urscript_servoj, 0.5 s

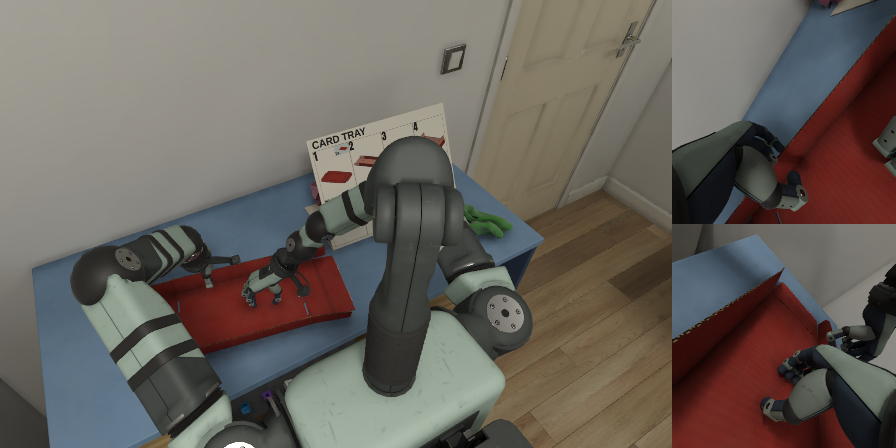R joints 110 14 49 99 16 -1 -69, 481 38 14, 0 1 -100, 39 92 1, 38, tips 13 17 104, 18 66 105, 3 69 105, -10 70 102. L joints 121 17 34 91 29 -1 -26, 589 135 48, -10 2 -99, -97 20 10, 20, tips 14 -17 90, 14 -61 92, 5 -37 63, -8 -34 56. Torso joints 744. Base. Camera -152 192 911, 62 -34 -71, -48 -88 0
servoj([1.9112, 0.2396, 0.8481, 1.7263, 0.2725, -0.0240, -1.2103]) # right
rq_move(135) # right
set_thumb([0.013, 0.017, 0.104]) # right
set_index([0.018, 0.066, 0.105]) # right
set_middle([0.003, 0.069, 0.105]) # right
set_ring([-0.010, 0.070, 0.102]) # right
servoj([2.1106, 0.2936, 0.5963, 1.5920, 0.4981, -0.0138, -0.4548]) # left
rq_move(193) # left
set_thumb([0.014, -0.017, 0.090]) # left
set_index([0.014, -0.061, 0.092]) # left
set_middle([0.005, -0.037, 0.063]) # left
set_ring([-0.008, -0.034, 0.056]) # left
set_torso([0.744])
set_base([0.000, 0.000, 0.0000])

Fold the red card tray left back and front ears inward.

servoj([1.8975, 0.2379, 0.8396, 1.7220, 0.2698, -0.0198, -1.2192]) # right
rq_move(108) # right
set_thumb([0.012, 0.010, 0.105]) # right
set_index([0.018, 0.069, 0.106]) # right
servoj([2.1484, 0.3859, 0.5601, 1.5567, 0.3454, -0.0405, -0.6537]) # left
rq_move(167) # left
set_thumb([0.013, -0.013, 0.090]) # left
set_index([0.013, -0.066, 0.091]) # left
set_base([0.000, 0.000, 0.0001])
